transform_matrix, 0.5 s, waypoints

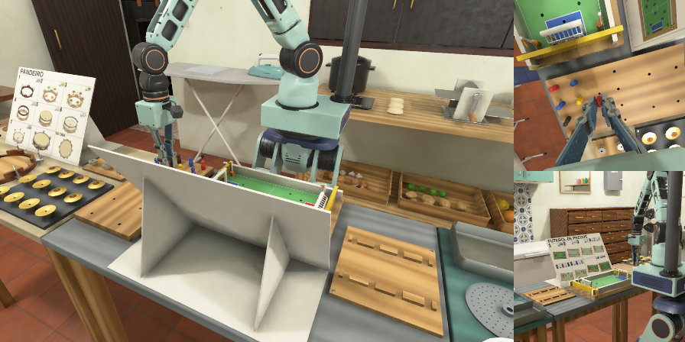R 418 -255 906, 1 0 -100, 100 0 1, 13. Base. Camera 960 274 1296, -79 -36 -50, -42 91 1
matrix: 0.002 1.000 0.006 0.418 1.000 -0.002 0.004 -0.255 0.004 0.006 -1.000 0.906; gripper: 0.013
base: 0.000 0.000 0.000

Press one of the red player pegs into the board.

matrix: 0.003 1.000 0.004 0.422 1.000 -0.003 0.006 -0.175 0.006 0.004 -1.000 0.938; gripper: 0.000
